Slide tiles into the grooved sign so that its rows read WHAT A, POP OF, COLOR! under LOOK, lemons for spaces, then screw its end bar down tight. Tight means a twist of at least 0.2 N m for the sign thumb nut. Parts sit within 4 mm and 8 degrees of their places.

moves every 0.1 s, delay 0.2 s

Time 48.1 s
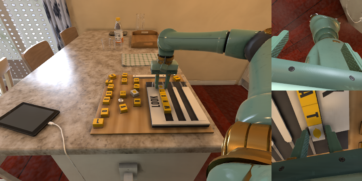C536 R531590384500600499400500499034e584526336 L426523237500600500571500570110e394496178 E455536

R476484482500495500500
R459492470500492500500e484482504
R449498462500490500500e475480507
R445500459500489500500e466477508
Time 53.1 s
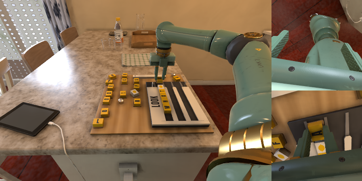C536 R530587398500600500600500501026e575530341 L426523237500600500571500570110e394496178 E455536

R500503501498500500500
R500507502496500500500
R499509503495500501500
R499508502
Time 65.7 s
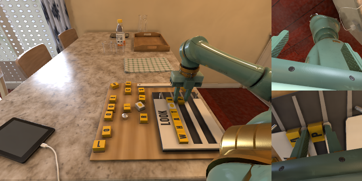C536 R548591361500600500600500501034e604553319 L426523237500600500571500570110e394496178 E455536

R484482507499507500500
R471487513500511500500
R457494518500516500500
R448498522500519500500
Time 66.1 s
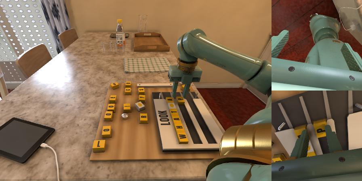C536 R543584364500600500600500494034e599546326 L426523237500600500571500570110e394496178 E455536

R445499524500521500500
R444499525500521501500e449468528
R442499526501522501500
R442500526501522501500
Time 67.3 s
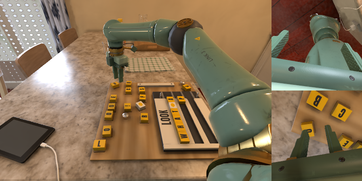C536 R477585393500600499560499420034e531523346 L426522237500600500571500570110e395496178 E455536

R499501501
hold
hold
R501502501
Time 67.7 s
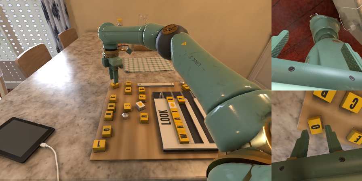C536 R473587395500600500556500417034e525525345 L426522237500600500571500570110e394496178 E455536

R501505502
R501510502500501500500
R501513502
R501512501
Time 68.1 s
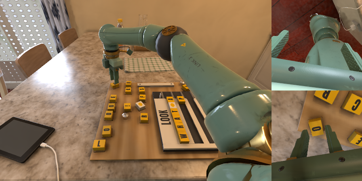C536 R473590396500600500556500417034e525527345 L426522237500600500571500570110e394496178 E455536

R500507500
hold
R500500499500500500466
hold
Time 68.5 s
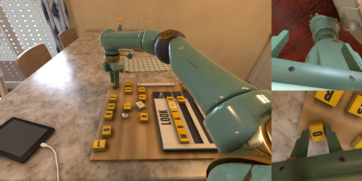C536 R473593396500600500556500417034e524529345 L426522237500600500571500570110e394496178 E455536

hold
hold
R501499500
R504494499500503500500
R510488497500507500500
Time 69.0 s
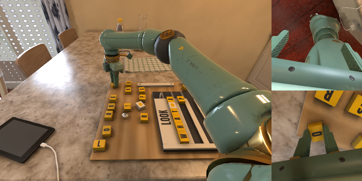C536 R473593396500600500556500417026e524529345 L426522237500600500571500570110e394496178 E455536

R523476493500518500500e529474500
R537468489500530500500e544467498
R550473485499540499500
R559484483498547499500
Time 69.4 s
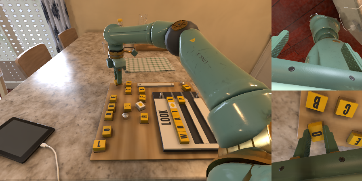C536 R482585394499600501531501405026e537519345 L426523237500600500571500570110e394496178 E455536

R561493483498549500500
R562498483498550499500
R563499482498551499500
R560499482499549499500e556511482
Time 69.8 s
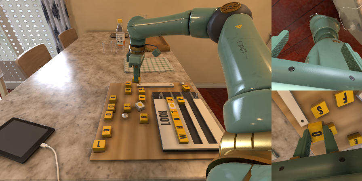C536 R508581387499600501459500409026e564513341 L426523237500600500571500570110e394496178 E455536

R550501485499541499500
R540503488499532499500
R536502490499529498500e531529488
R532502492499526498500e526532489
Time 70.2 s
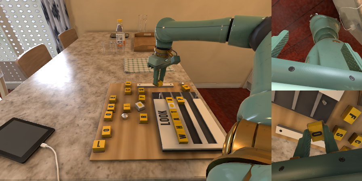C536 R530581380499600501414499450026e586520333 L426523237500600500571500570110e394496178 E455536

R526506493499521499500e519519489
R521508493499518499500e513496488
R522508493499518499500
R520508494500515499500
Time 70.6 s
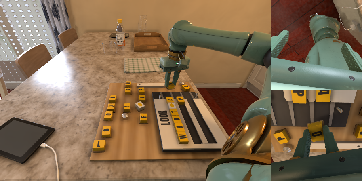C536 R540583377499600500403499478026e594529329 L426523237500600500571500570110e394496178 E455536

R515507496500511500500
R508505498500507500500
R503502499
hold
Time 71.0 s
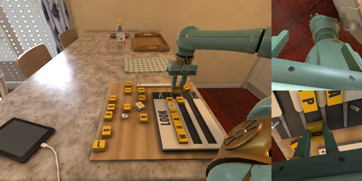C536 R548587375500600500400500499026e598521323 L426523237500600500571500570110e394496178 E455536

hold
R500501501498500500500
R500503502496500500500
R500506502496500500500
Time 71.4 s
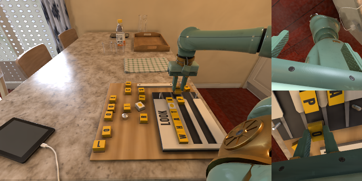C536 R548587375500600500400500499026e598521323 L426523237500600500571500570110e394496178 E455536

R501508503496500500500
R500508502497500500500
R500505500
R500502497502500500500
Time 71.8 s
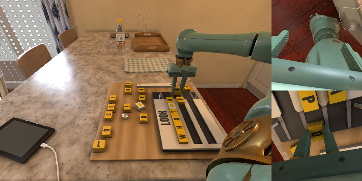C536 R548590376500600493400500499026e596526327 L426523237500600500571500570110e394496178 E455536

R501502494504500500500
R501503489504500500500
R501503484503500500500
R501503479
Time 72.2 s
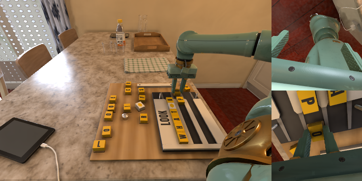C536 R548591375500600498400500499026e597524325 L426523237500600500571500570110e394496178 E455536

R501502477
R501502477
R501501480
R501500485
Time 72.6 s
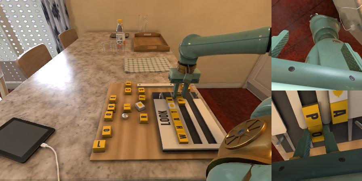C536 R548591367500600500400500499026e599517320 L426523237500600500571500570110e394496178 E455536

R500500491
R500500496
hold
hold
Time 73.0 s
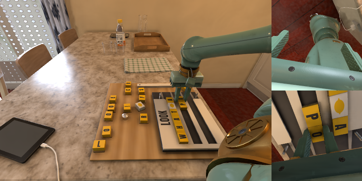C536 R548591361500600500400500499026e600513317 L426523237500600500571500570110e394496178 E455536

R501500500500500500514
R501500500500500500508
hold
hold
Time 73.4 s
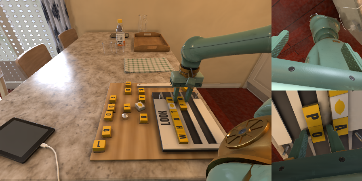C536 R548591361500600500400500499036e600513316 L426523237500600500571500570110e394496178 E455536

R500499499
R500494499
R501488502500499500500
R508484514500495500500
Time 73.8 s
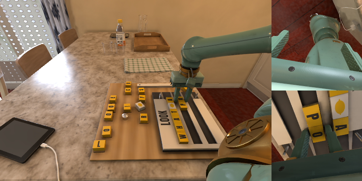C536 R548591361500600500400500499034e600513316 L426523237500600500571500570110e394496178 E455536

R516484529500490500500e501509504
R523494545500485500500e499522513
R528505555501482500500e496532520
R526509549501484500500e494533520
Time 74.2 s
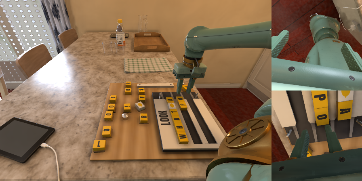C536 R555585373500600499401500485034e600516319 L426523237500600500571500570110e394496178 E455536

R520507536501488500500
R511504519
R504501506501498499500
hold
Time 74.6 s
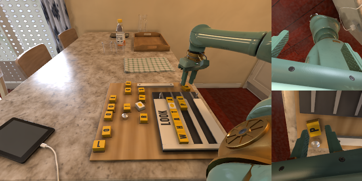C536 R563587388499600499405499468034e598526324 L426523237500600500571500570110e394496178 E455536

hold
hold
hold
hold
hold
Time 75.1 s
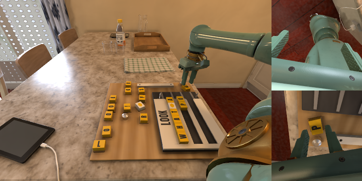C536 R564588389500600500406500467034e598528325 L426523237500600500571500570110e394496178 E455536

hold
R500502499
R501505499
R501510499
R501513499
R501511499
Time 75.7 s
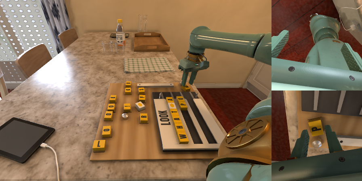C536 R564590389500600500406500467034e598528325 L426523237500600500571500570110e394496178 E455536

R501506499
R500503499
R500500499500500500466
hold
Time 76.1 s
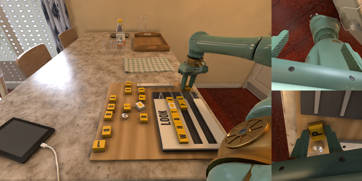C536 R564594388500600500406500467034e598528325 L426523237500600500571500570110e394496178 E455536

hold
R500500500
R500499500
R500494499500498500500
R499488499500495500500
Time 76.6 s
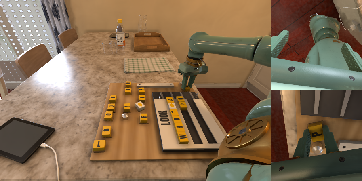C536 R564594388500600500406500467026e598528325 L426523237500600500571500570110e394496178 E455536

R497477497501486500500
R496469496501476500500
R494474493500465500500
R492485492500456500500
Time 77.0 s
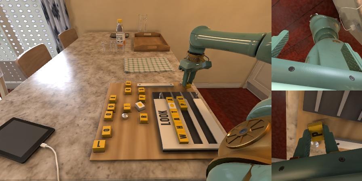C536 R563587388500600501412501453026e598527325 L426523237500600500571500570110e394496178 E455536

R490493492500451500500
R490498491500448500500
R490500491500448500500
R490500491500449500500
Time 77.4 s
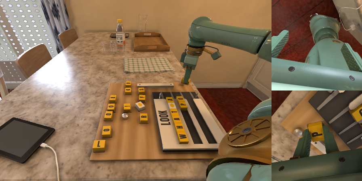C536 R559581384500600500471500404026e599527324 L426523237500600500571500570110e394496178 E455536

R490500491501448500500
R490500491501448500500
R490499491500447500500
R490499490500447500500
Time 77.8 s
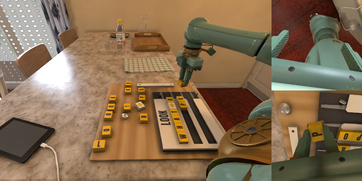C536 R555581381500600500539500408026e600529324 L426523237500600500571500570110e394496178 E455536

R490501491500450501500
R491503492500453501500
R493509493501461500500
R495514495501471500500
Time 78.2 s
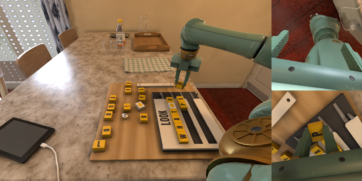C536 R550581376500600500595500470026e600531324 L426523237500600500571500570110e394496178 E455536

R497512497500483501500
R498507498500492501500
R499503499500497500500
hold
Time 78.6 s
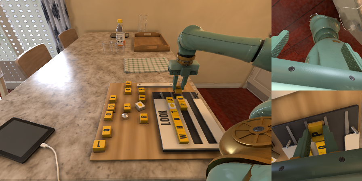C536 R548586375499600500600501500026e600532324 L426523237500600500571500570110e394496178 E455536

hold
R501501501499500500500
R501503502497500500500
R500507503496500500500
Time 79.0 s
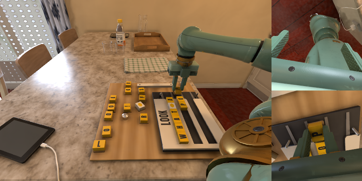C536 R548587375500600499600500501026e600532325 L426523237500600500571500570110e394496178 E455536

R500510503495500500500
R500508502
R500504500
R500503497502500500500
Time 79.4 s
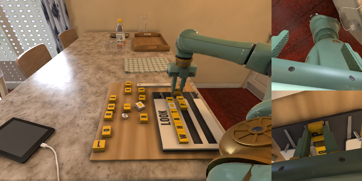C536 R548590376500600493600500501026e597535327 L426523237500600500571500570110e394496178 E455536

R500504494503500500500
R500504489504500500500
R500504484503500500500e509490489
R501504479502500500500e510493488
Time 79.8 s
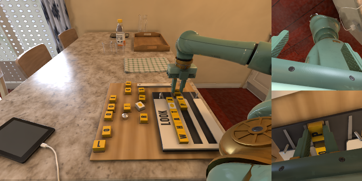C536 R548591374500600499600500501026e600532325 L426523237500600500571500570110e394496178 E455536

R501503476e509491488
R501502477
R500502479
R500501485
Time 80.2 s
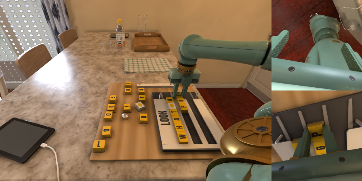C536 R548591366500600501600500501026e603528319 L426523237500600500571500570110e394496178 E455536

R500501490
hold
hold
hold
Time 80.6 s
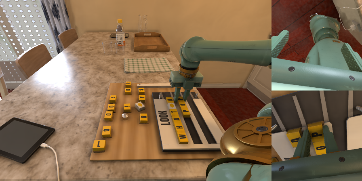C536 R548591362500600501600500501026e605527317 L426523237500600500571500570110e394496178 E455536

hold
R500500500500500500500
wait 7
R500500500500500500514
R500500500500500500508
hold
hold
R500498499
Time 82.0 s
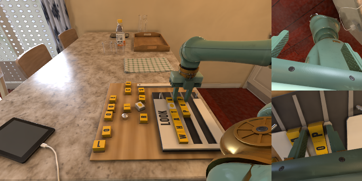C536 R548591361500600501600500501036e605527317 L426523237500600500571500570110e394496178 E455536

R500493499
R498488499499499500500
R490483497500495500500
R478482494500489500500
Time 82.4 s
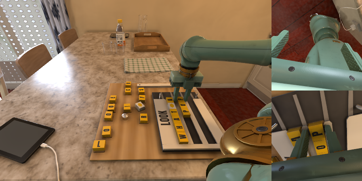C536 R548590361500600501600500501034e605526317 L426523237500600500571500570110e394496178 E455536

R461490491500480500500
R447499488500474500500
R442506487500472500500
R445509488500473500500
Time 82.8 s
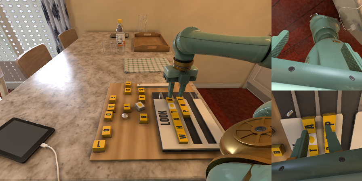C536 R538584359500600500598500518034e600531323 L426523237500600500571500570110e394496178 E455536

R458508491500480500500
R472506493500487500500
R487502496501493501500
hold
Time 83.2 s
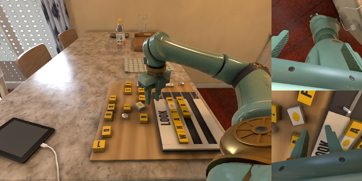C536 R514587354501600500583500555034e580552339 L426523237500600500571500570110e394496178 E455536

R500500499500500500500
hold
hold
R494499503500503500500
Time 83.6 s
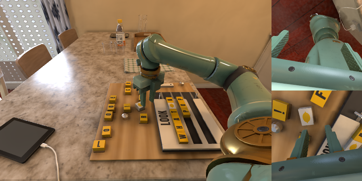C536 R511588353500600500581500558034e579552339 L426523237500600500571500570110e394496178 E455536

R488499505500505500500
R484500506500506501500
R485500506500506501500
R492499504500504500500
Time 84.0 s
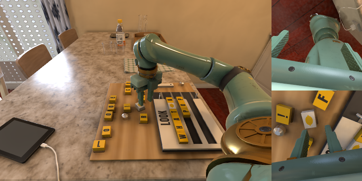C536 R508588355500600500584500554034e574554341 L426523237500600500571500570110e394496178 E455536

hold
hold
R500500499
hold
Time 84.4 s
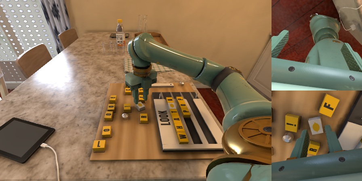C536 R505588356500600500587500550034e572555342 L426523237500600500571500570110e394496178 E455536

R499502500
R499505500
R499510500
R499514500
R500512500
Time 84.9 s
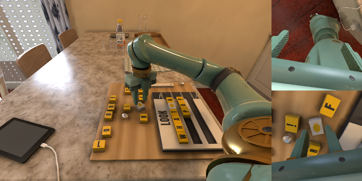C536 R504589356500600500587500550034e572555342 L426523237500600500571500570110e394496178 E455536

R500507500
hold
R500501500500500500466
hold
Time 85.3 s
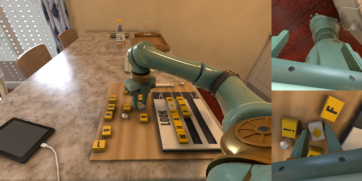C536 R504594356500600500586500550034e572558341 L426523237500600500571500570110e394496178 E455536

hold
hold
R501499500
R501494500
R501488500500501500500
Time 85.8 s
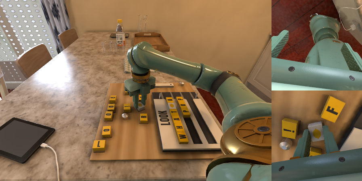C536 R504594356500600500586500550026e572558341 L426523237500600500571500570110e394496178 E455536

R507477502500503500500
R517469506500505500500
R533474513500510500500
R548485520500516500500
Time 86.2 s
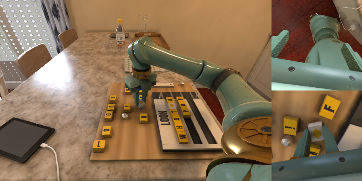C536 R506587357500600500588500548026e575552341 L426523237500600500571500570110e394496178 E455536

R555495523499519500500
R557501524499519500500
R556508524500519500500
R551513522501518500500
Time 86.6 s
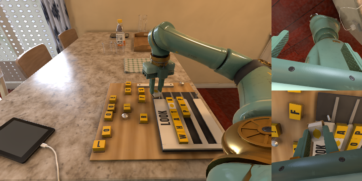C536 R527582366499600499597501525026e592541332 L426523237500600500571500570110e394496178 E455536

R538512516501513499500
R523507509500507499500
R510503504500503500500
R503501501
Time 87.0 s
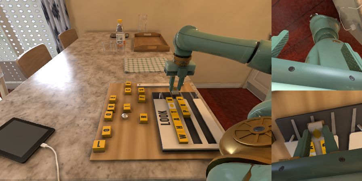C536 R546586374500600500600500503026e599532325 L426523237500600500571500570110e394496178 E455536

hold
hold
R499501501499500500500
R499503502497500500500
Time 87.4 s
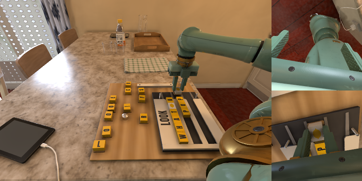C536 R548587375500600500600500501026e600532324 L426523237500600500571500570110e394496178 E455536

R500507503495500499500
R500509504495501499500
R500507502
R500504500500500500500
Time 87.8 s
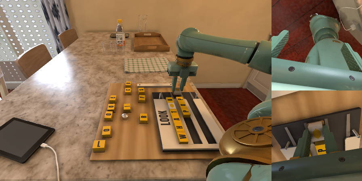C536 R548589376500600496600500501026e598534326 L426523237500600500571500570110e394496178 E455536

R500502497502500500500
R500503494503500500500
R500504489504500500500
R501504484503499500500
